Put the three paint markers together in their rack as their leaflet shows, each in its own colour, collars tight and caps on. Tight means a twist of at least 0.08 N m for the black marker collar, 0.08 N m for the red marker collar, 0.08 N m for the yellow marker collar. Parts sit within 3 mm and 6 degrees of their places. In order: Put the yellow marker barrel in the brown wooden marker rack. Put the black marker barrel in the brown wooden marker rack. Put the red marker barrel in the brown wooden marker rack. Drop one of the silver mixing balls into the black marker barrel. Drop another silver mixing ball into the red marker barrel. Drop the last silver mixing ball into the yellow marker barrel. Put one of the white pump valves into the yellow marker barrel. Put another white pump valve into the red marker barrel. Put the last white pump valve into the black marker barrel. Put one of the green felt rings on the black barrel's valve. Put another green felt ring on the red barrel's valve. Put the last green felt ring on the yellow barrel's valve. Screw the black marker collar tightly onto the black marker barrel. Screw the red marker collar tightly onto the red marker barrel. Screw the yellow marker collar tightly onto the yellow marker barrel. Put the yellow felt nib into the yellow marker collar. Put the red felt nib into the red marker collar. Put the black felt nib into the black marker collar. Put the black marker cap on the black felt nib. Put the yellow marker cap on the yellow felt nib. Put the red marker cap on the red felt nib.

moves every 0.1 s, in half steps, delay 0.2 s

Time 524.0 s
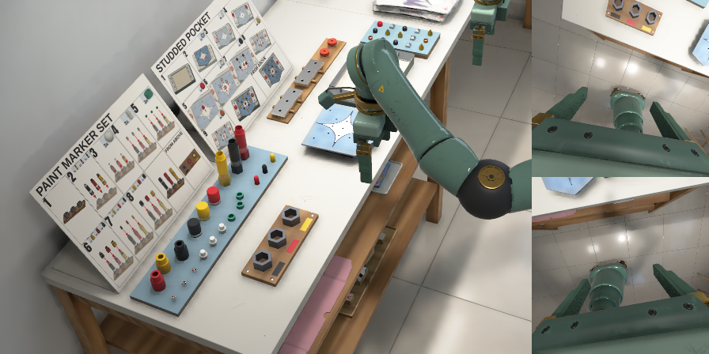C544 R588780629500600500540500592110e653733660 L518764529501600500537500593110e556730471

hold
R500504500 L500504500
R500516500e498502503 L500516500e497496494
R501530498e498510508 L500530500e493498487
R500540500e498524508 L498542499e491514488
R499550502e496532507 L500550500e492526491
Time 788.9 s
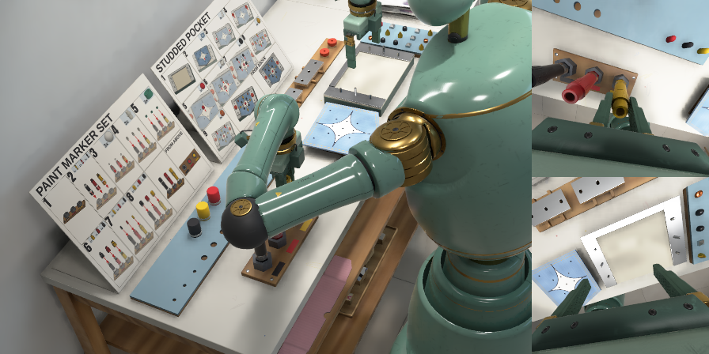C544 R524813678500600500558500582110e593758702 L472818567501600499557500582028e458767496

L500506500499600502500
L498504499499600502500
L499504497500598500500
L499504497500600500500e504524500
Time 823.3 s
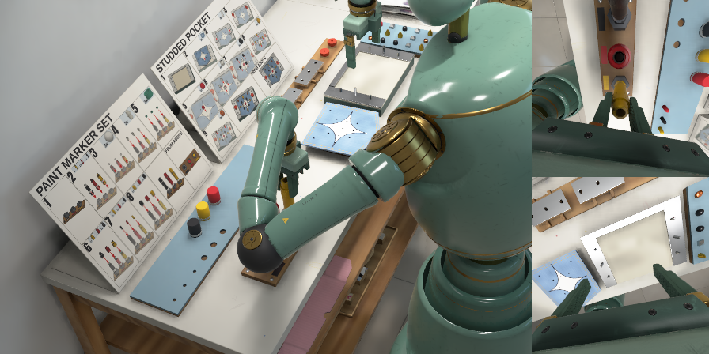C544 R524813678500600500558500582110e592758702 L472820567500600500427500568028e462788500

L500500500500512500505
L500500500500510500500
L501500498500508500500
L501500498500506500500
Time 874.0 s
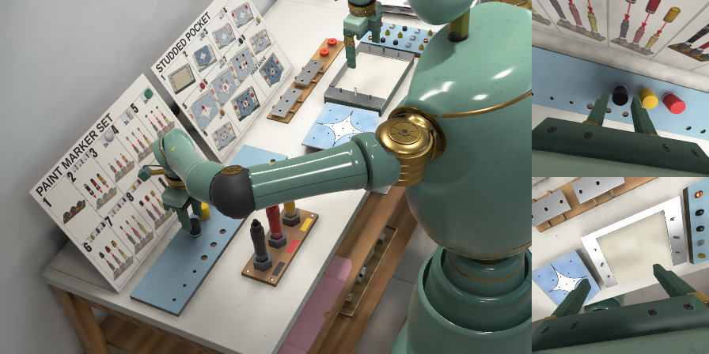C544 R524813678500600500558500582110e593758702 L417835563501600499544500590039e454756506

L501522498
L500514500
L500504500
hold
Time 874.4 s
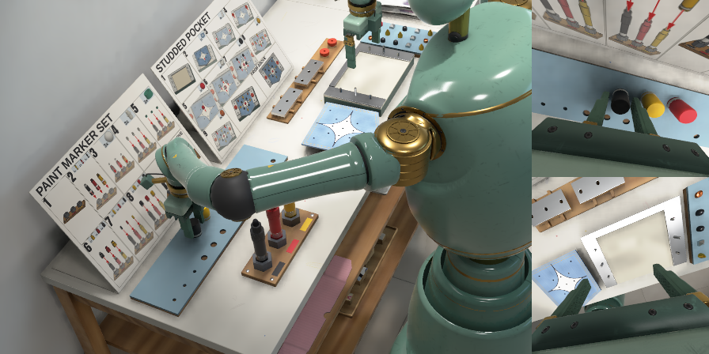C544 R524813678500600500558500582110e593758702 L417840563500600499544500590039e454758506

hold
L501500498500500500461
hold
L500498500
hold
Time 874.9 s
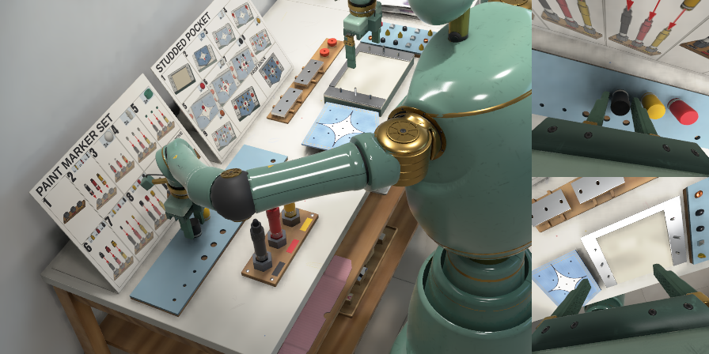C544 R524813678500600500558500582110e593758702 L417840563500600499544500590028e454758506

hold
hold
L503492499
L503484499
L500472500
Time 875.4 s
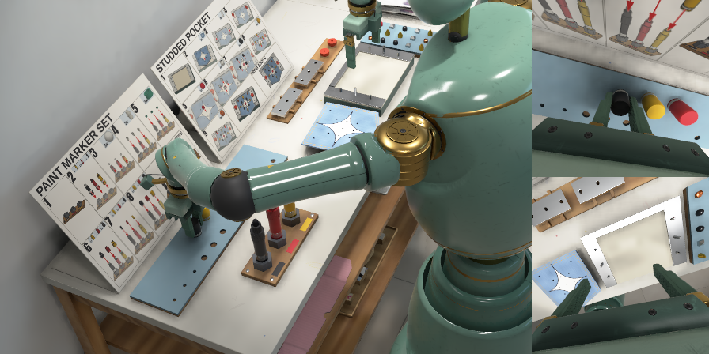C544 R524813678500600500558500582110e593758702 L417840563500600499544500590028e454758506

L500460500
L501448498
L501436498
L500424500
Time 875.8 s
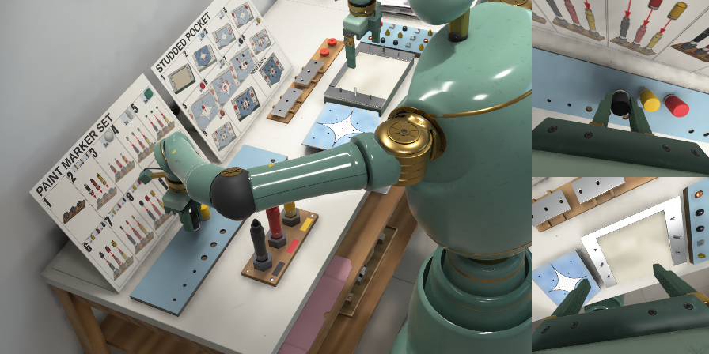C544 R524813678500600500558500582110e593758702 L417833563500600500544500590028e455754504

L502418501
L504416500e506460494
L507418495e508460493
L519420488
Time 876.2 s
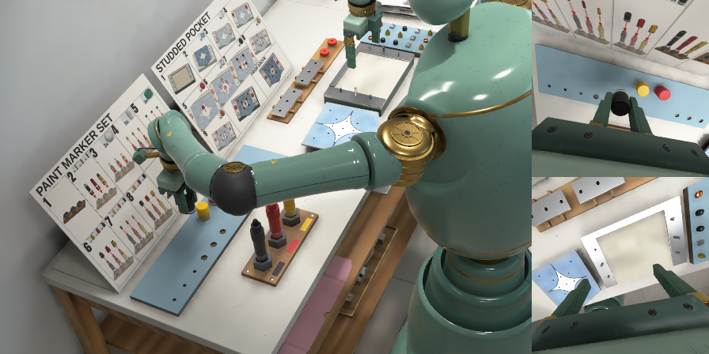C544 R524813678500600500558500582110e592758703 L417816563500600500544500590028e456747502

L533426478
L547448465
L557466461
L564482456
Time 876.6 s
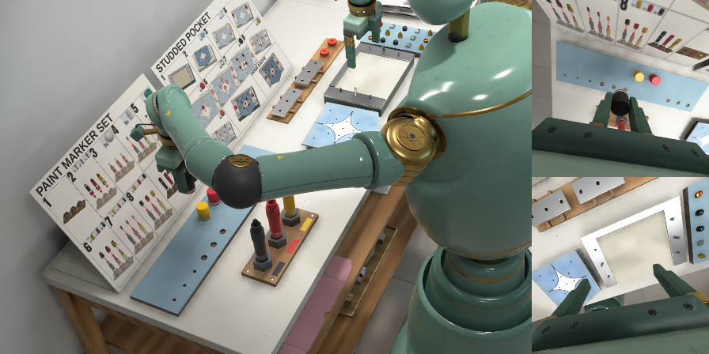C544 R524813678500600500558500582110e593758702 L422799559500600500544500590028e460742495

L570492453
L570498453
L570500453
L570500454
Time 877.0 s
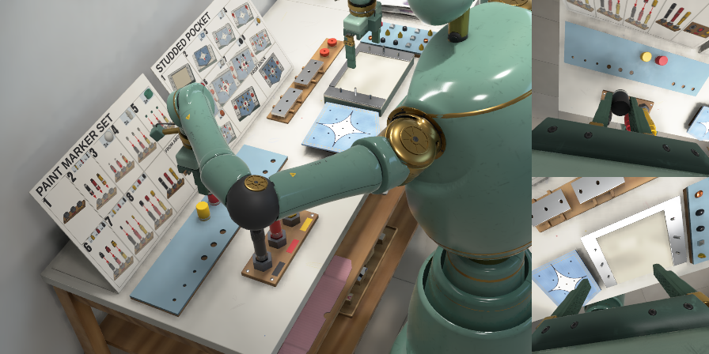C544 R524813678500600500558500582110e593758702 L436796549499600500544500590028e467745481

L567502455
L558510462
L546518471
L528524484
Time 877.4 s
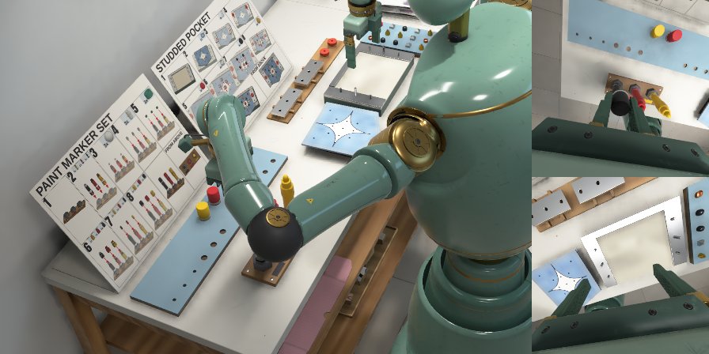C544 R524813678500600500558500582110e593758702 L451796539500600500544500590028e475753470

L511528493
L504522498
L503514499
hold
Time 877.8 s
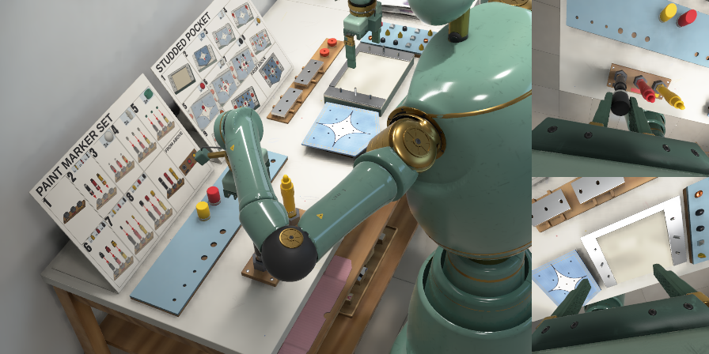C544 R524813678500600500558500582110e593758702 L456802536501600499544500590028e477756468

hold
hold
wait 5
L500502500
L500506500
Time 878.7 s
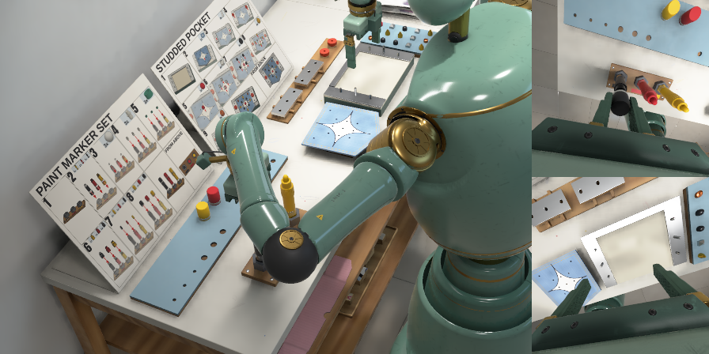C544 R524813678500600500558500582110e593758702 L456803536500600499544500590028e478756468

L501506498
L501508498
L500510500
L502510501
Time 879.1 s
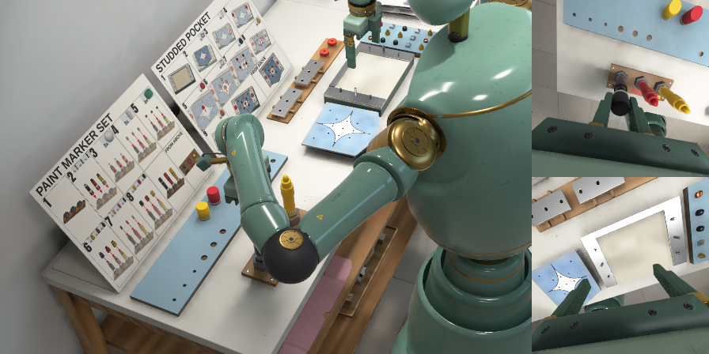C544 R524813678500600500558500582110e593758702 L456805536500600499544500590028e478757467

L503508499
L501508498
L500508500
L500506500
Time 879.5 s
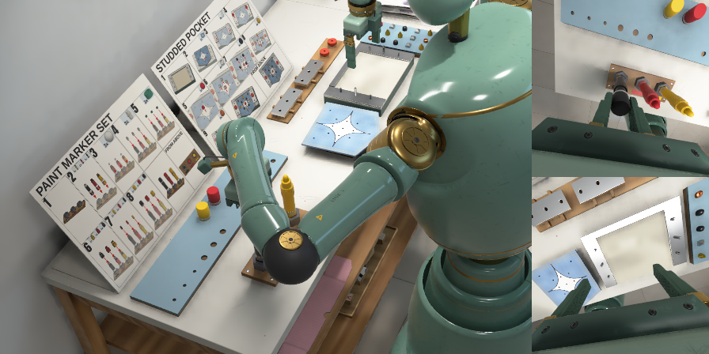C544 R524813678500600500558500582110e593758702 L456807536501600499544500590028e478757467

L501504498
L501504498
L500504500
L502504501
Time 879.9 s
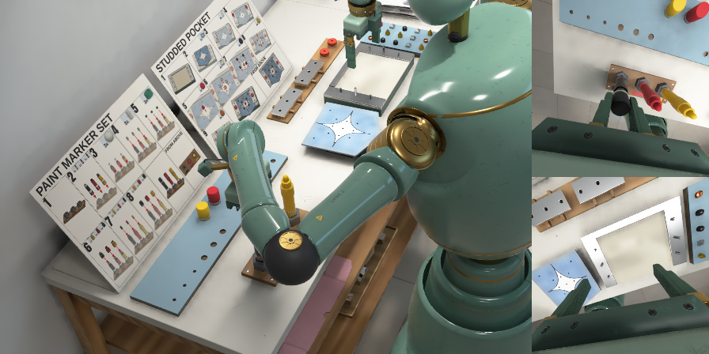C544 R524813678500600500558500582110e593758702 L456808536501600499544500590028e478757467

L502504501
hold
L500502500
hold
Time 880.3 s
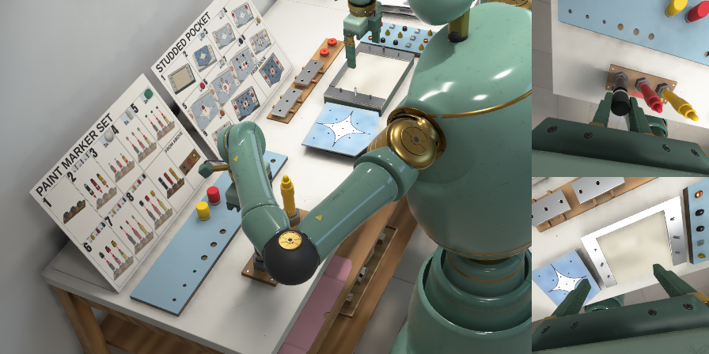C544 R524813678500600500558500582110e593758702 L456809536500600499544500590028e478757467

hold
L501498498
hold
L501502498
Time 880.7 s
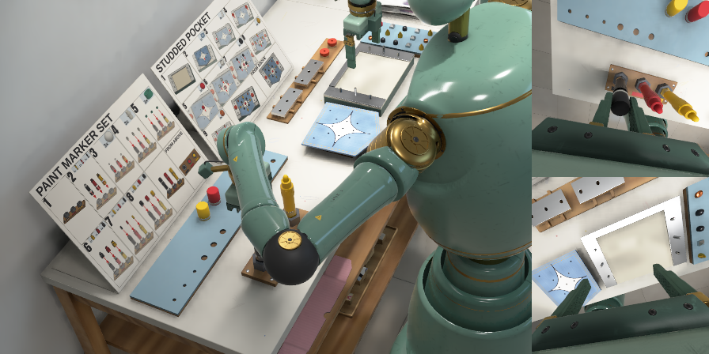C544 R524813678500600500558500582110e593758702 L456809536500600499544500590028e478758467

L500506500
L500508500
L500508500
L503508499
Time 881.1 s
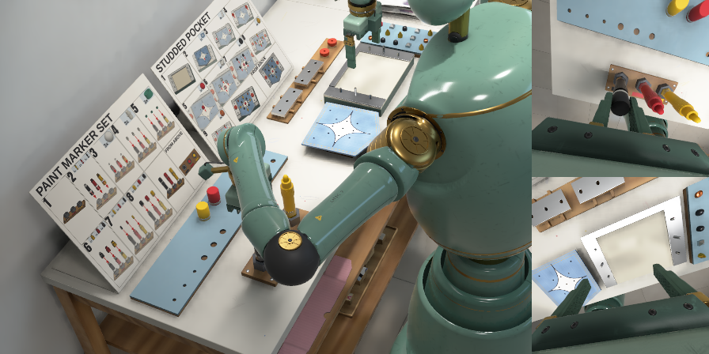C544 R524813678500600500558500582110e593758702 L456811536500600499544500590028e478758467

L503506499
L501506498
L500508500
L500510500
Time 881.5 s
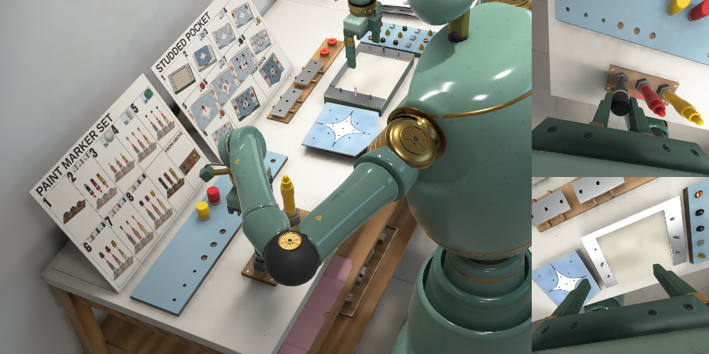C544 R524813678500600500558500582110e593758702 L456812536500600500544500590028e478758467

L501512498
hold
L501512498
hold
hold
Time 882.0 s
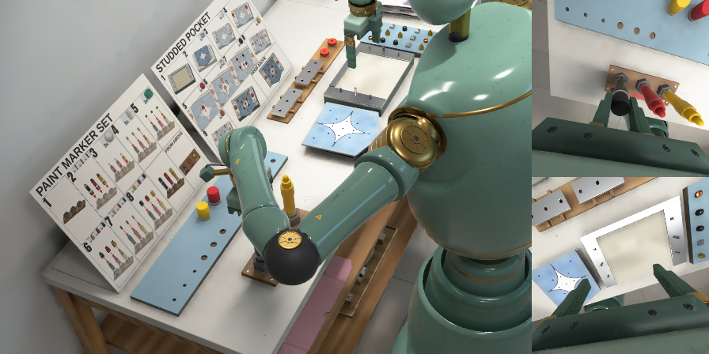C544 R524813678500600500558500582110e593758702 L456812537500600499544501590028e478758467

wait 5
L499510497
L499506497
L501504498
L501500498
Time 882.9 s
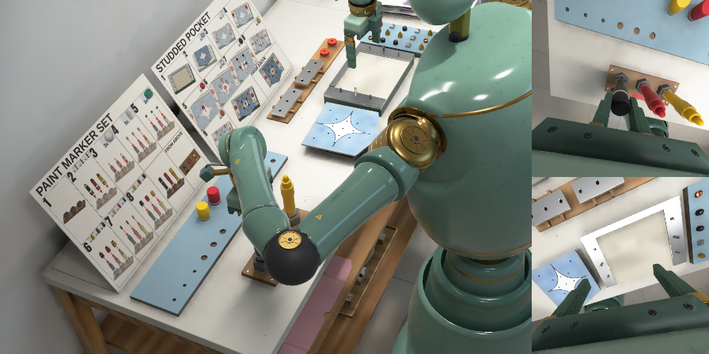C544 R524813678500600500558500582110e593758702 L456812536500600499544500590028e478758467

L501498498
L500496500
hold
L500496500
hold
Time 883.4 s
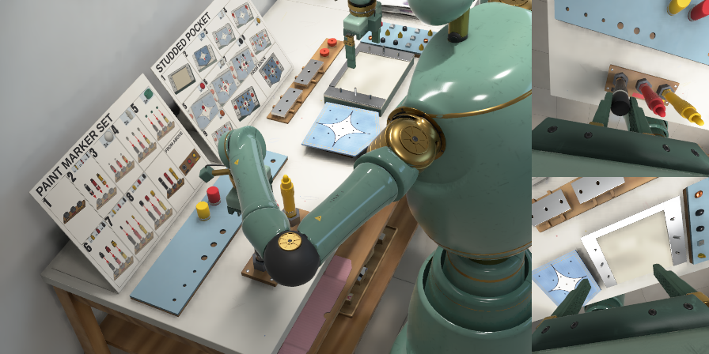C544 R524813678500600500558500582110e593758702 L456812536501600499544500590028e478758467

hold
hold
hold
hold
hold
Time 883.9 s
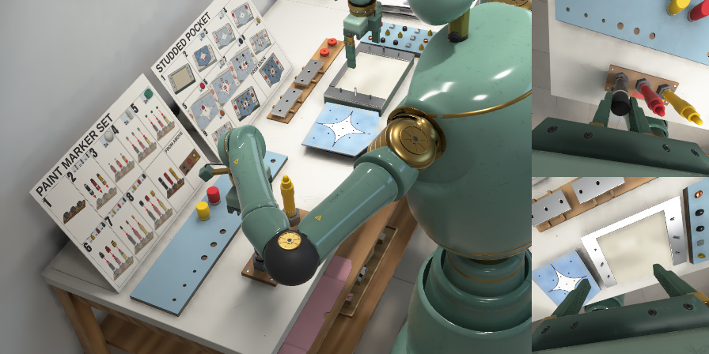C544 R524813678500600500558500582110e593758702 L456811536501600499544500590028e478758467

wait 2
L501500498
L501502498
L501504498
hold
L500502500
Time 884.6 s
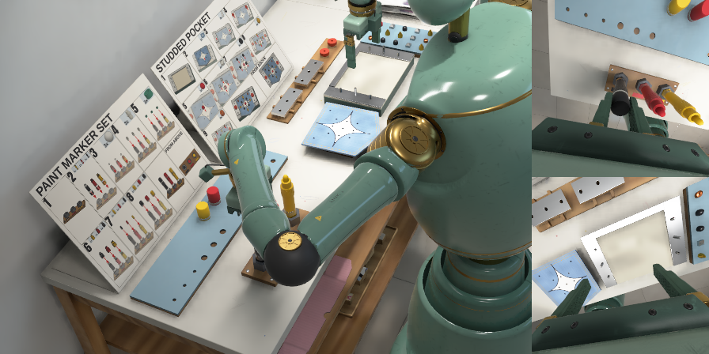C544 R524813678500600500558500582110e593758702 L456812536501600500544500590028e478758467

hold
hold
L501502498500500500514
L501502498500500500511
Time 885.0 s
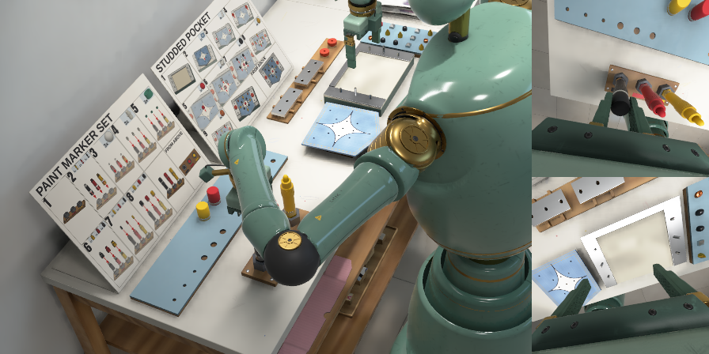C544 R524813678500600500558500582110e593758702 L456812536501600499544500590028e478758467

L500500500
hold
hold
hold
L501492498
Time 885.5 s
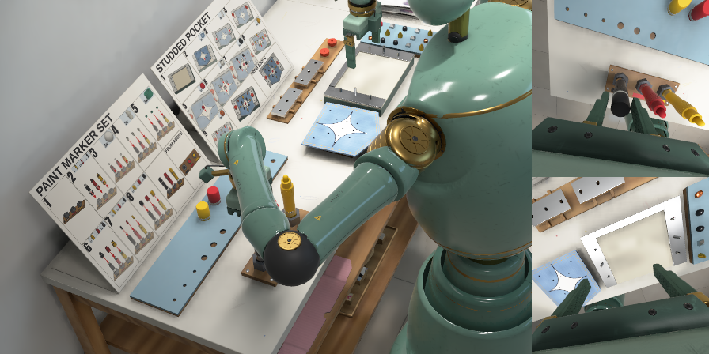C544 R524813678500600500558500582110e593758702 L456812536501600499544500590039e478758467

L503484499
L502472501
L499460502
L494450506
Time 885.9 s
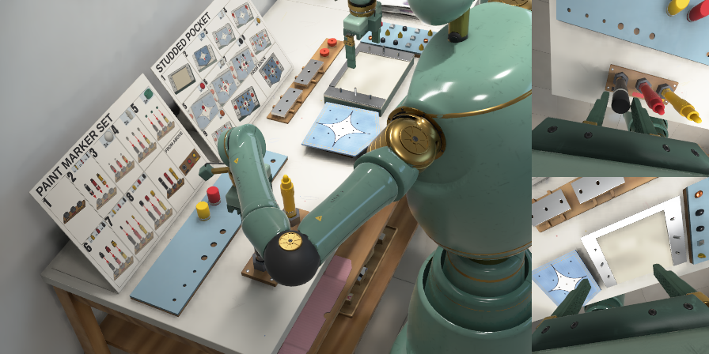C544 R524813678500600500558500582110e593758702 L456809536500600500544500590039e478758467

L487446515
L468466537
L449490558
L438500568e450452568
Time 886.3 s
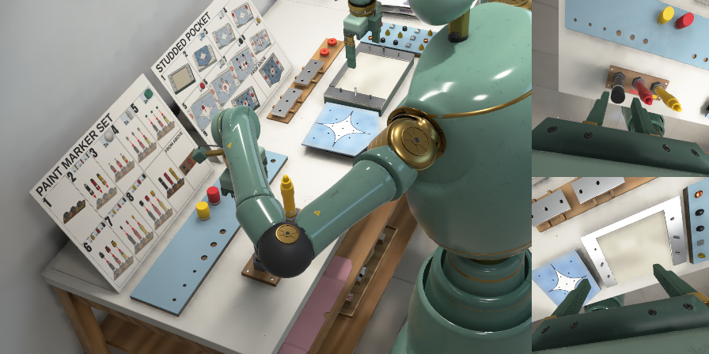C544 R524813678500600500558499582110e593758702 L452799540500600500544500590039e474752472

L438500568
L438498568
L438500568
L437502567
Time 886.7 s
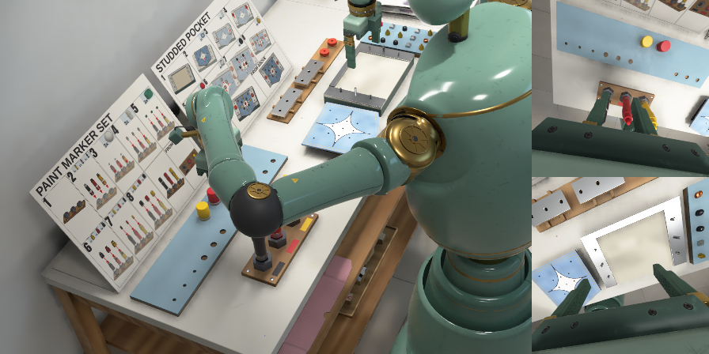C544 R524813678500600500558499582110e592758702 L439799556501600499544500590039e463743488

L439510564
L446528559
L456550549
L473572531
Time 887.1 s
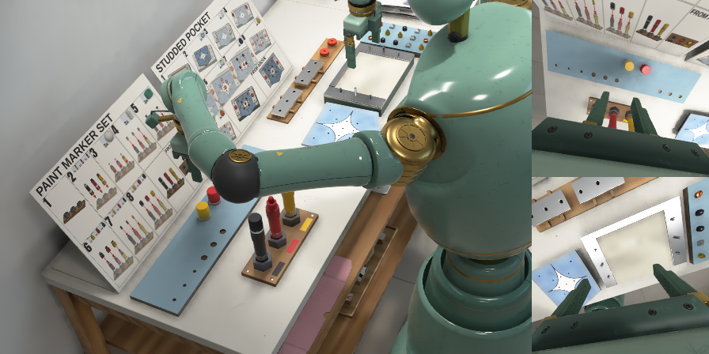C544 R524813678500600500558499582110e592758702 L425802570502600499544500590039e456742505

L485584514
L495582504
L498574499e494528506
L501562498
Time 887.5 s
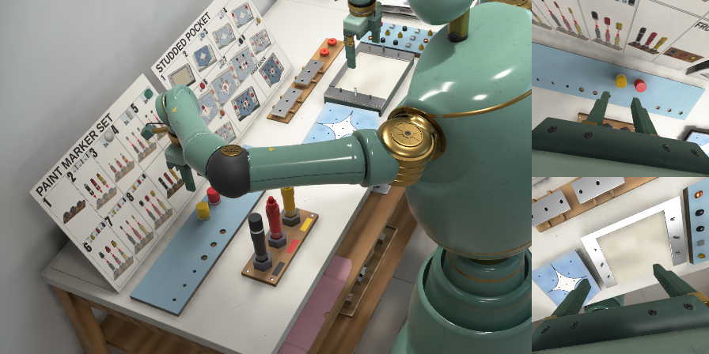C544 R524813678500600500558499582110e593758702 L421818575501600499544500590039e453750511

L500546500
L500532500
L500520500
hold
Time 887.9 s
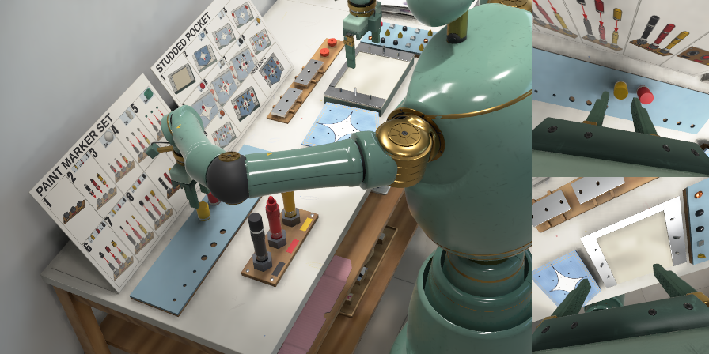C544 R524813678500600500558500582110e592758703 L421829575501600499544500590039e453754513

hold
hold
L501500498
hold
hold
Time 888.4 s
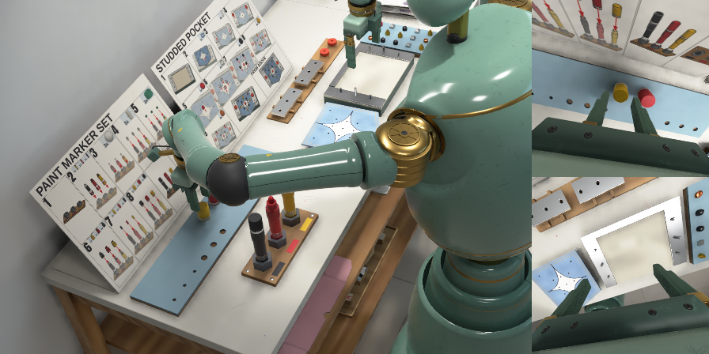C544 R524813678500600500558500582110e592758702 L421831575501600499544500590039e452755513

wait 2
L500502500
L499508502
L500518500
L500526500
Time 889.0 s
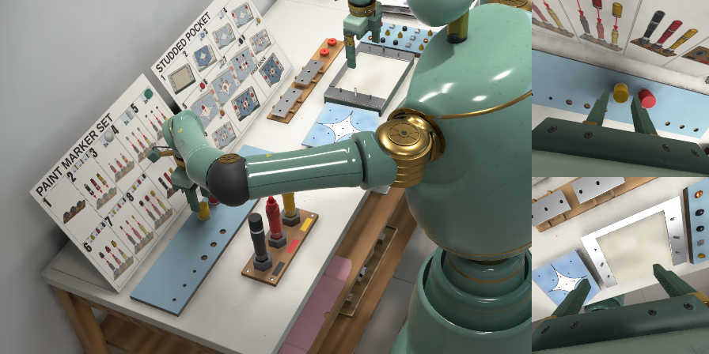C544 R524813678500600500558500582110e592758703 L421832575501600499544500590039e452755513

L502530501
L500528500
L501520498
L501512498
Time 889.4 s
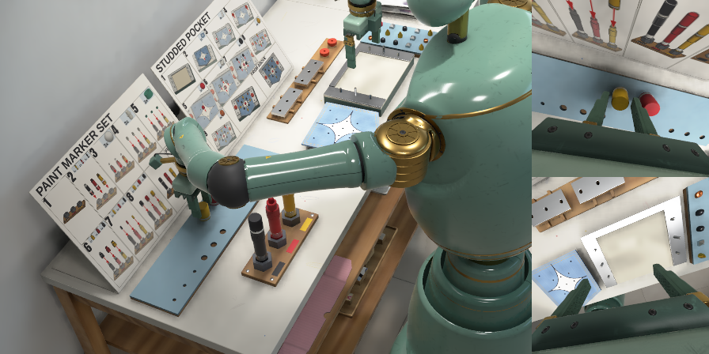C544 R524813678500600500558500582110e592758703 L421838575501600499544500590039e452758515

hold
hold
hold
L500498500500500500461
hold
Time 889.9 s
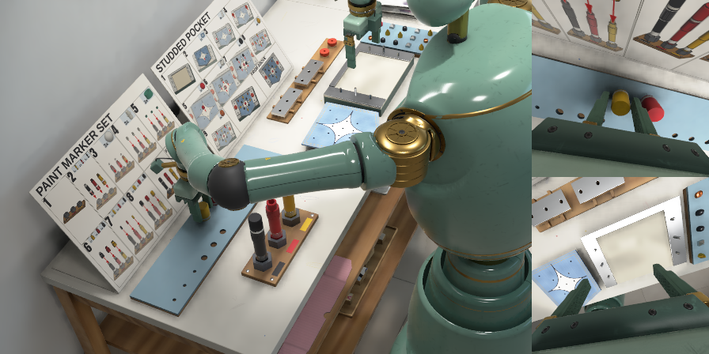C544 R524813678500600500558500582110e592758702 L421840575501600499544500590039e452759515

hold
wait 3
L502492501
L502484501
L501470498
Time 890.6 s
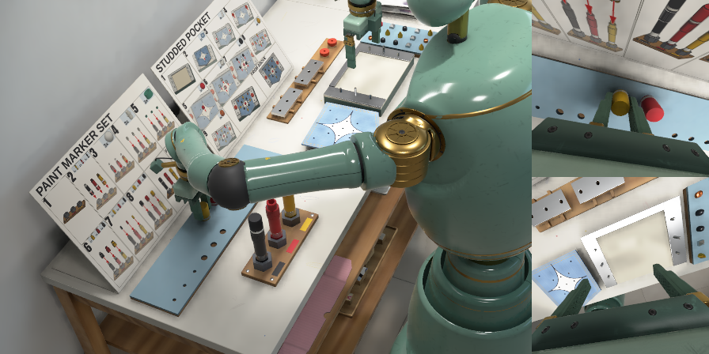C544 R524813678500600500558500582110e592758703 L421840575501600499544500590028e452759515

L501458498
L501442498
L501430498
L500422500
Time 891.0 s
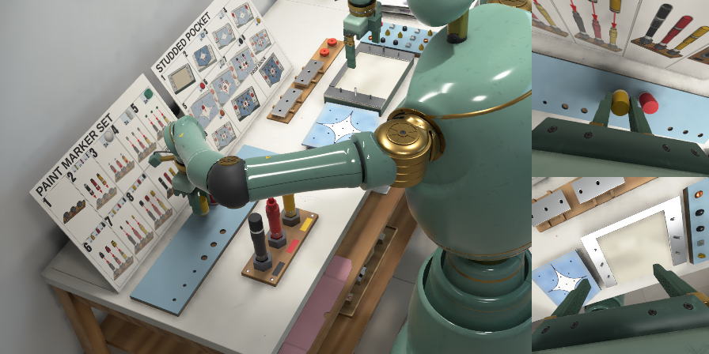C544 R524813678500600500558500582110e592758703 L421832575500600500544500590028e452755513

L500416500e506456497
L505414498
L513416498
L528426495
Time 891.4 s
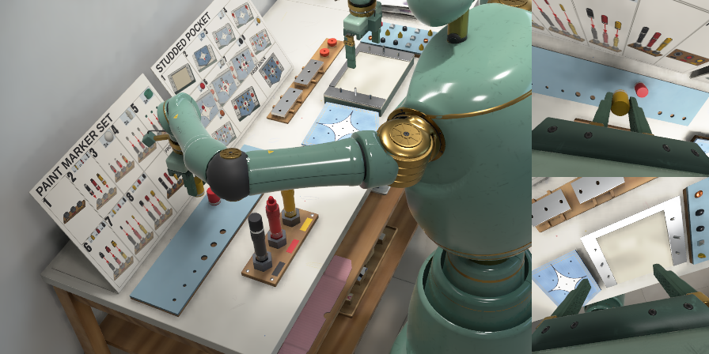C544 R524813678500600500558500582110e593758702 L421814575500600500544500590028e454746511

L546434492
L566450489
L580470488
L586488486
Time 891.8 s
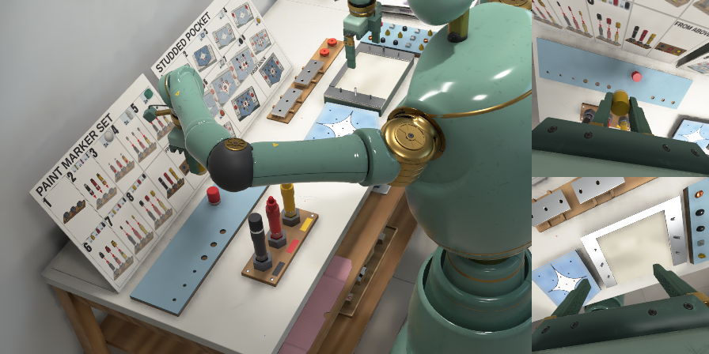C544 R524813678500600500558500582110e592758702 L429799574500600500544500590028e457739505

L586496486
L586500486
L589502486
L589500486
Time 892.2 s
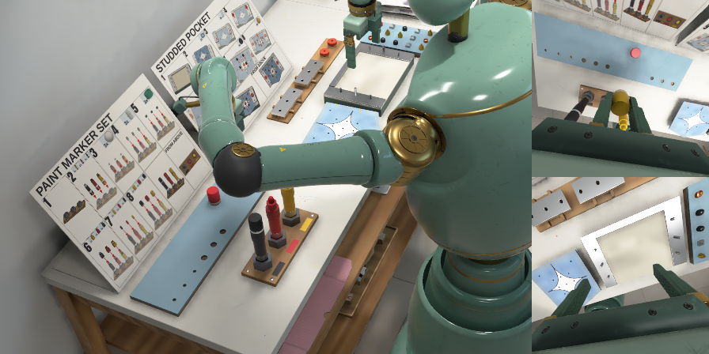C544 R524813678500600500558500582110e593758702 L447796571500600500544500590028e459737499

L586500486
L573506489
L558516491
L535524495
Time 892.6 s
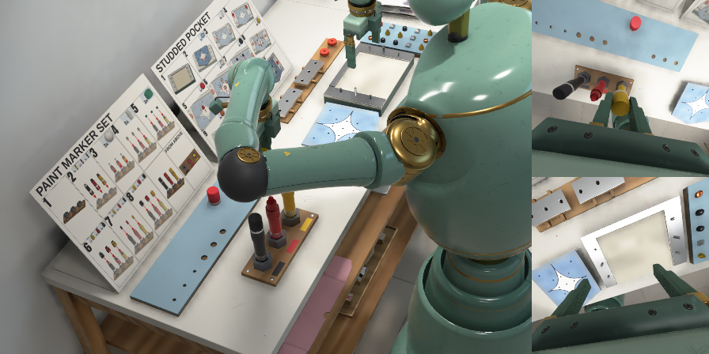C544 R524813678500600500558500582110e593758702 L465796568500600499544501590028e461736496

L518528496
L507524499
L503514499
L501506498
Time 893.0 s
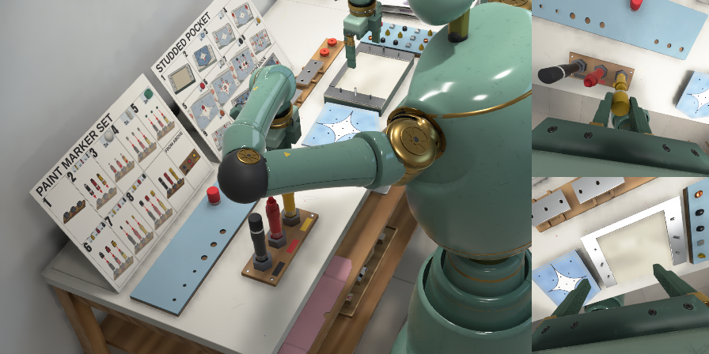C544 R524813678500600500558500582110e593758702 L472802567501600499544500590028e460738496

L500502500
hold
hold
hold
